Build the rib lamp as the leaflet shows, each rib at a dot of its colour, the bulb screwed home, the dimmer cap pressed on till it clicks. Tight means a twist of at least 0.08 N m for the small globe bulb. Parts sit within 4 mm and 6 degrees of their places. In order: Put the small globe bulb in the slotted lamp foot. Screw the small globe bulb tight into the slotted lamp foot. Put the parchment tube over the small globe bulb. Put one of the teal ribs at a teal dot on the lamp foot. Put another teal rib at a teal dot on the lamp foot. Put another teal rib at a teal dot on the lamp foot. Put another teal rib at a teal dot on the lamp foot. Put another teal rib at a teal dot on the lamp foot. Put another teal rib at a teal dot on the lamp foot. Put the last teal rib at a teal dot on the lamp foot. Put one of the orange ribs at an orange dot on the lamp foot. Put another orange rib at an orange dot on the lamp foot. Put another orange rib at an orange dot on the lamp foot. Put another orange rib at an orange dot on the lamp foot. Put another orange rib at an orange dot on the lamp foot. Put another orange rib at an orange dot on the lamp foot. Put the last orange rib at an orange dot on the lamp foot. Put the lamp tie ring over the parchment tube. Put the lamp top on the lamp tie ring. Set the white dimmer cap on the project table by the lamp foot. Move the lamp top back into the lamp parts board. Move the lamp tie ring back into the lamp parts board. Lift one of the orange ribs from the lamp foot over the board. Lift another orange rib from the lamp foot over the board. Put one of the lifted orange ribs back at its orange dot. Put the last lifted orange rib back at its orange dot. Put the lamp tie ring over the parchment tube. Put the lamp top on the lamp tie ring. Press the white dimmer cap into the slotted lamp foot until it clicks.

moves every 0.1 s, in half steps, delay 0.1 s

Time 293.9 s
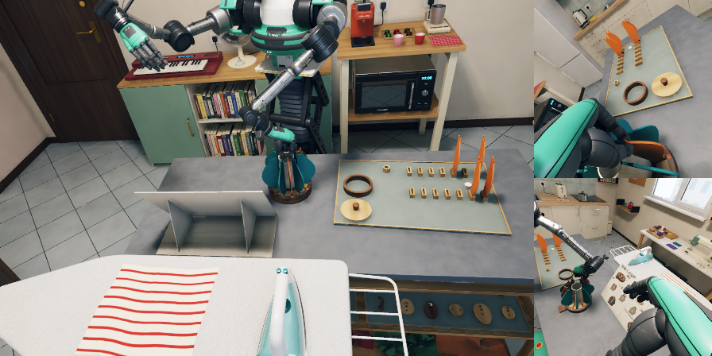C539 R396605551538591518546499411096t515488623i521606624m504606625r487607622l472604602e396611622 L494696512503600498402503482000t515462625i516448626m506456566r490459559l479459553e529610547

L499514501
hold
L500502500
hold
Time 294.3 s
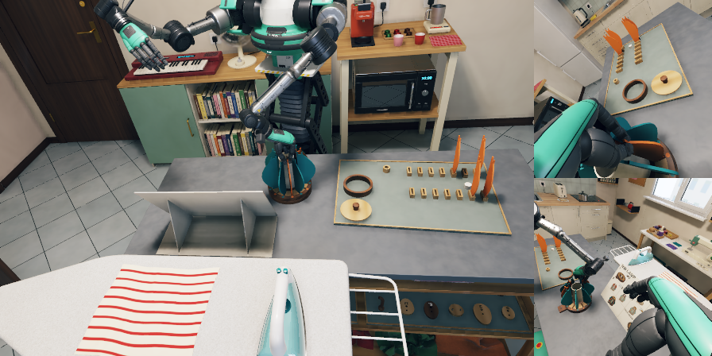C539 R396605551538591518546499411096t515488623i521606624m504606625r487607622l472604602e396611622 L494698512503600498402503481000t515462625i516448626m506456566r490459559l479459553e529611548

L501500501
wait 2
L500504500499500501500
L501508501t502494498i501505499
Lt500498499i500501499
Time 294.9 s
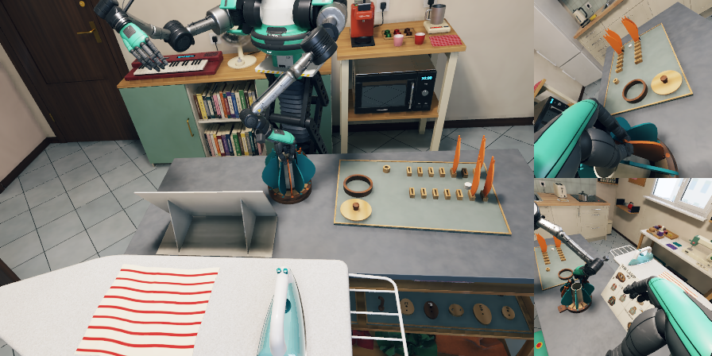C539 R396605551538591518546499411096t515488623i521606624m504606625r487607622l472604602e396611622 L494699512503600498402502481000t515462625i516448626m506456566r490459559l479459553e529612547

Lt500501500i500499500
Lt500501500i500498500
Lt500501500i499496501
Lt500501500i499495501
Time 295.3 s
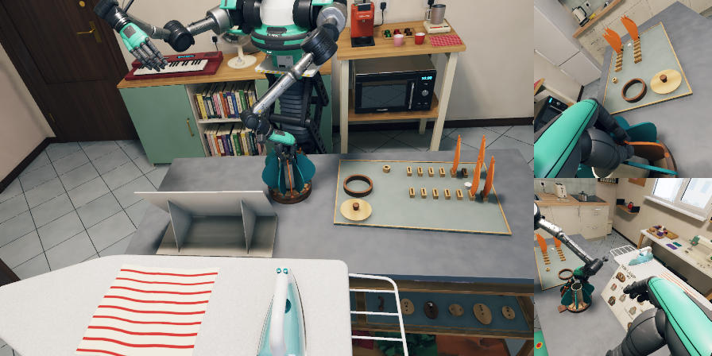C539 R396605551538591518546499411096t515488623i521606624m504606625r487607622l472604602e396611622 L494699512503600498402502481000t515465625i517449626m506456566r490459559l479459553e529612547

Lt500504499i498488501m500500501r500500501l500500501
Li499489500m500501504r500501503l500502503
Lt500501499i499493499m500500505r500502503
Lt500498500i500499498m500500505r500502503l500502503
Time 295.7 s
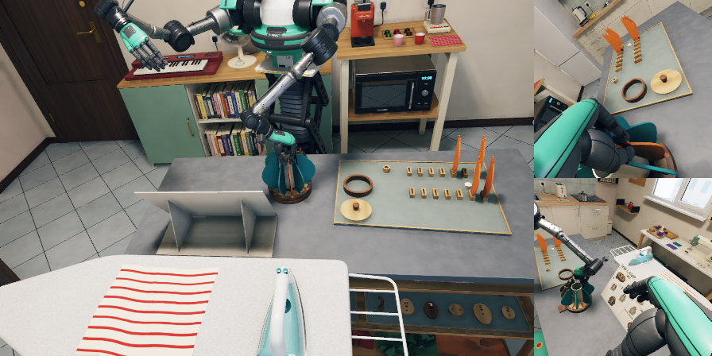C539 R396605551538591518546499411096t515488623i521606624m504606625r487607622l472604602e396611622 L494699512503600498402502481005t515468624i515440627m506456569r491460561l479460555e529612547

Lm500501503r500500502l501501502
Lm500500502r500500502
Lm500500502l501500502
Lr500500502
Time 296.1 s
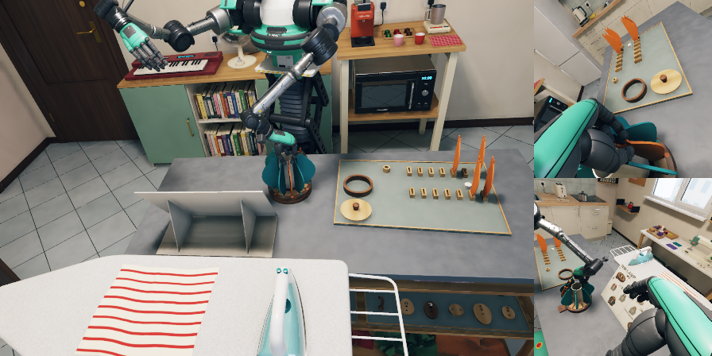C539 R396605551538591518546499411096t515488623i521606624m504606625r487607622l472604602e396611622 L494699512503600498402502481003t515466625i516440625m507456573r491461564l479462558e529612547

hold
Lr499499501l500499501
hold
hold
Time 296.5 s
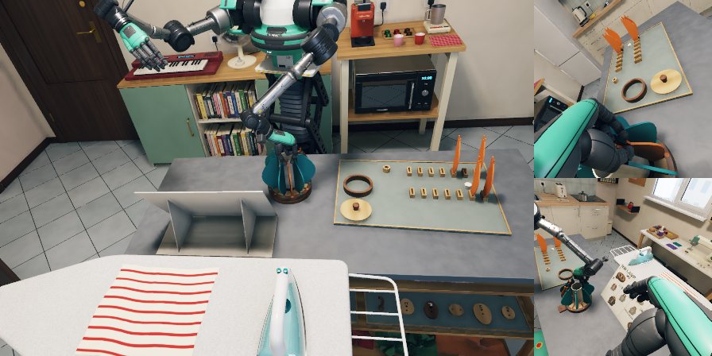C539 R396605551538591518546499411096t515488623i521606624m504606625r487607622l472604602e396611622 L494699512503600498402502481003t515466625i516440625m507456574r490460566l479461559e529612547

hold
L501476493
L508454488
L539450493500504500500
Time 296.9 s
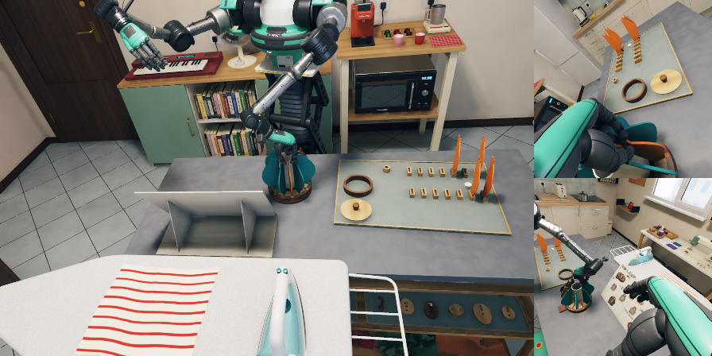C539 R396605551538591518546499411096t515488623i521606624m504606625r487607622l472604602e396611622 L494696511503600498402502481003t515466625i516440625m507456574r490460566l479461560e531609547

L576468504500506500500e577450482
L601484507500506500500
L611494509501506501500
L613498508503508500500
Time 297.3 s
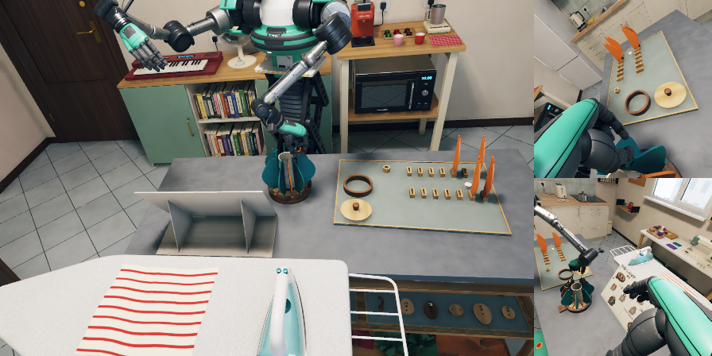C539 R396605551538591518546499411096t515488623i521606624m504606625r487607622l472604602e396611622 L509690511502600497401502485003t515466625i516440625m507456574r490460566l479461560e549601544

L613502508503508500500e615498507
L611502509503508500500e621516515
L612502510501508499500e619520525
L612500510500508500500e614522534
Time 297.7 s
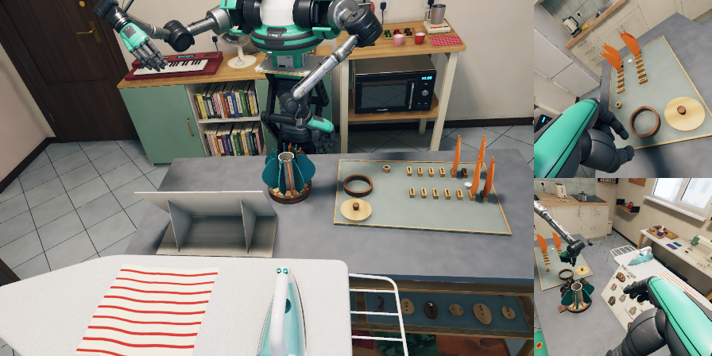C539 R396605551538591518546499411096t515488623i521606624m504606625r487607622l472604602e396611622 L533690513501600498400501491003t515466625i516440625m507456574r490460566l479461560e573602547

L611500509500508500500e609520543
L612500507500508500500e599520553
L611500509501510499500e596522561
L611500509501508499500e592520568
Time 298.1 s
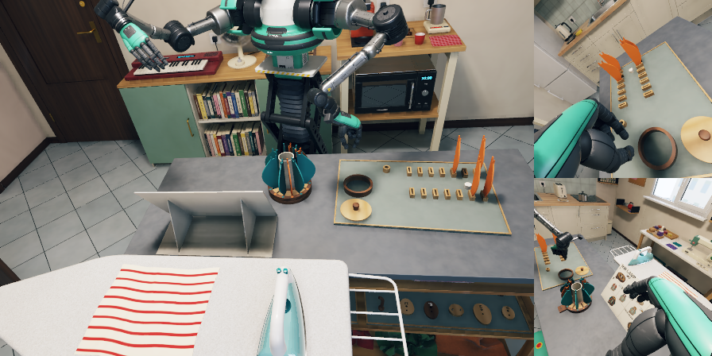C539 R396605551538591518546499411096t515488623i521606624m504606625r487607622l472604602e396611622 L556691515501600498400501497003t515466625i516440625m507456574r490460566l479461560e595606558

L611502509500508500500
L610500506500508500500
L609500507500508500500
L609502507500508500500
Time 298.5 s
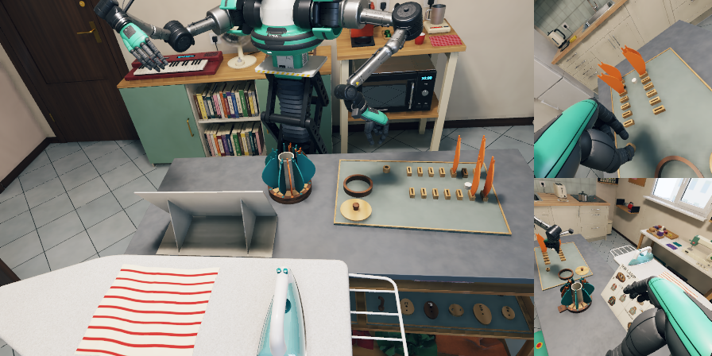C539 R396605551538591518546499411096t515488623i521606624m504606625r487607622l472604602e396611622 L576691516501600498400501502003t515466625i516440625m507456574r490460566l479461560e607609570

L612502507500508500500
L612502507500508500500
L612500507500508500500e533506573
L610500506500508500500e526502566
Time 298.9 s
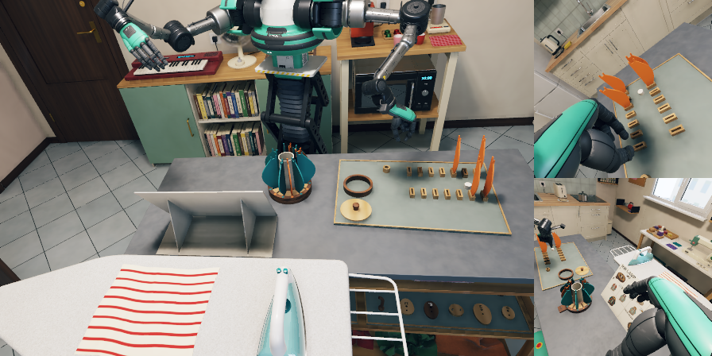C539 R396605551538591518546499411096t515488623i521606624m504606625r487607622l472604602e396611622 L602691518500600499400500509003t515466625i516440625m507456574r490460566l479461560e619613591

L613500506500508500500
L612502507500508500500
L612500507499508499500
L610500506499508499500
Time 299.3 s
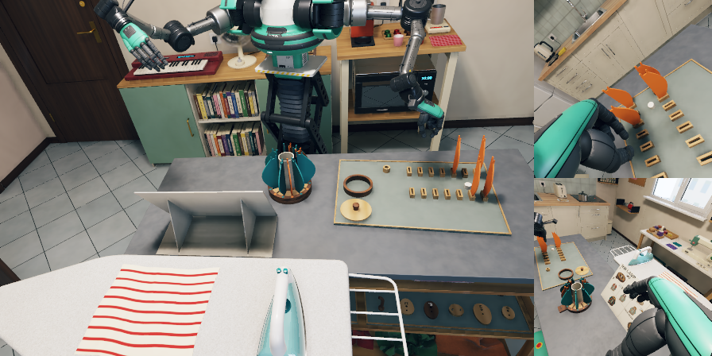C539 R396605551538591518546499411096t515488623i521606624m504606625r487607622l472604602e396611622 L626691520499600500401499515003t515466625i516440625m507456574r490460566l479461560e623613602

L608500506500508500500t501502500i500498500
L595500505500508500500e503506525
L575500505t500502500
L542500502499504499500
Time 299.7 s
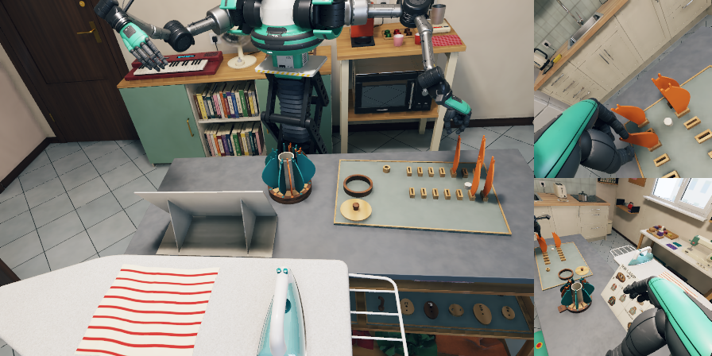C539 R396605551538591518546499411096t515488623i521606624m504606625r487607622l472604602e396611622 L647691522499600500402499520005t515467625i516439625m507456574r490460566l479461560e624613608

L516500501
hold
hold
hold
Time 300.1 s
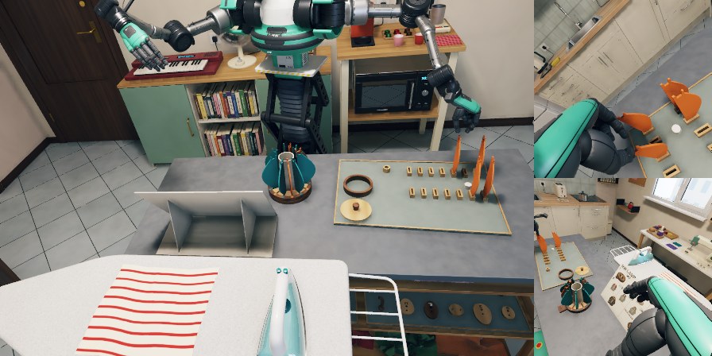C539 R396605551538591518546499411096t515488623i521606624m504606625r487607622l472604602e396611622 L651691522500600500402500521006t515468625i516439625m507456574r490460566l479461560e624613608

hold
L499500499
hold
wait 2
L501520499500498500500
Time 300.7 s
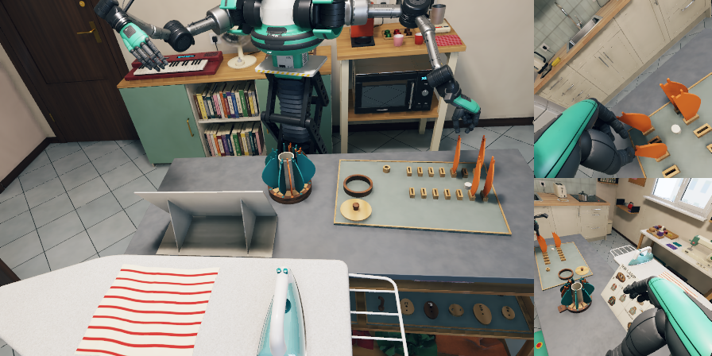C539 R396605551538591518546499411096t515488623i521606624m504606625r487607622l472604602e396611622 L650691522500600500402500521006t515468625i516439625m507456574r490460566l479461560e624613608

L503542500501496499500
L503554500
L501550499
L500530500
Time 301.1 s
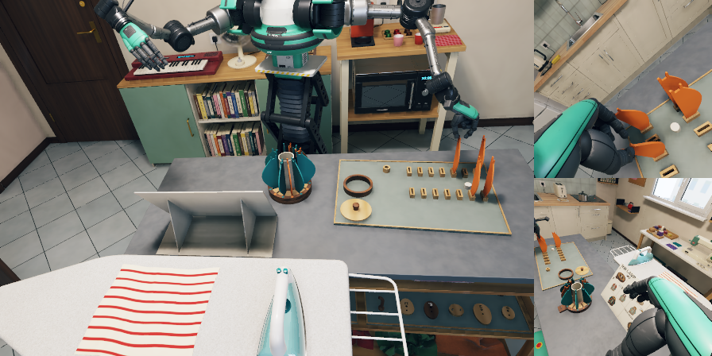C539 R396605551538591518546499411096t515488623i521606624m504606625r487607622l472604602e396611622 L651700522500600500402500520006t515468625i516439625m507456574r490460566l479461560e623613602

L500510503
hold
Lt500496500i500502500
Lt500494500i500504500
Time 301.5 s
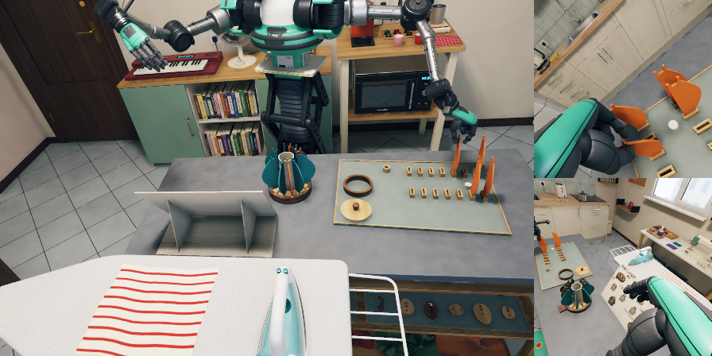C539 R396605551538591518546499411096t515488623i521606624m504606625r487607622l472604602e396611622 L651702522501600500402501520006t515468625i516439625m507456574r490460566l479461560e623613602

Lt500494500i500504500
Lt500494500i500505500
Lt500494500i500505500
Li501505500
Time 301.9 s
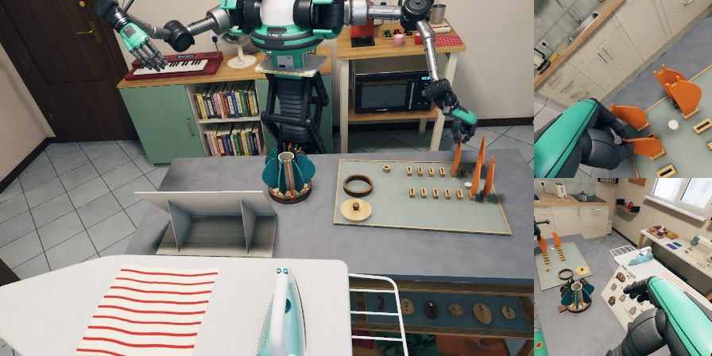C539 R396605551538591518546499411096t515488623i521606624m504606625r487607622l472604602e396611622 L651702522501600500402501520000t515462625i516443625m507456574r490460566l479461560e623613602

Lt500497499i500502499
L500500500t501493497i501506497m500500498r500500498l500500498
Lm500500497r500500497
Lt501493498i501507498m500500497l500500497
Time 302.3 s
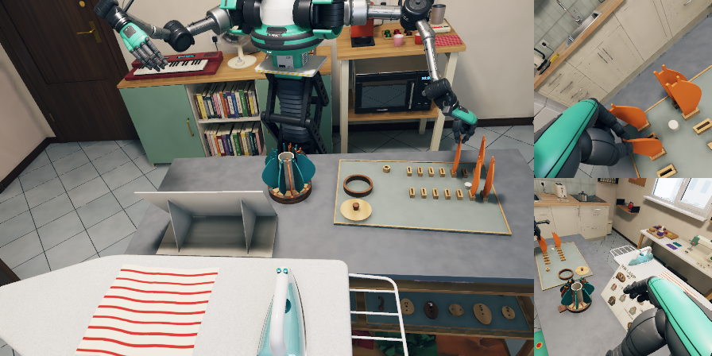C539 R396605551538591518546499411096t515488623i521606624m504606625r487607622l472604602e396611622 L651702522501600500402501520000t515460625i516444626m507456574r490460565l479461559e623613602

Lm500500497r500500497
L500496500m500500497r500500497l501499498
L504478498m500500497l501499498
L510454496
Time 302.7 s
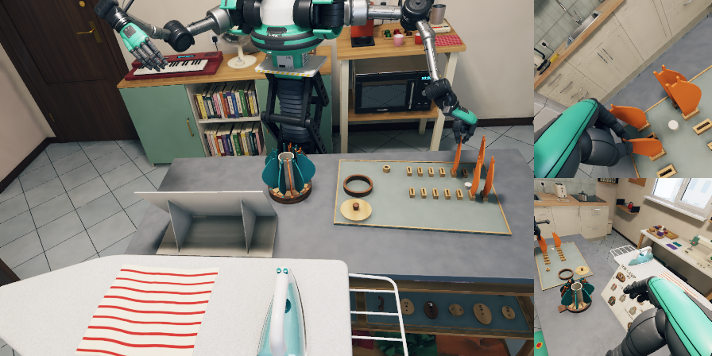C539 R396605551538591518546499411096t515488623i521606624m504606625r487607622l472604602e396611622 L651701521501600500402501520000t515459625i516445626m507456569r490460561l479460555e623613602

L508428497m500500497r500499498l500499498
L506408500e507498537
L501394501e505502535
L500388500
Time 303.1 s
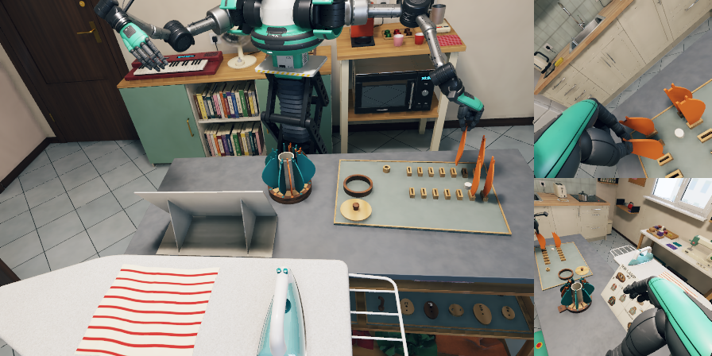C539 R396605551538591518546499411096t515488623i521606624m504606625r487607622l472604602e396611622 L652683521500600500402500520000t515459625i516445626m507456566r490459559l478459554e624613609

L496384499
L489390497
L460408498500504500500
L428430498500508500500
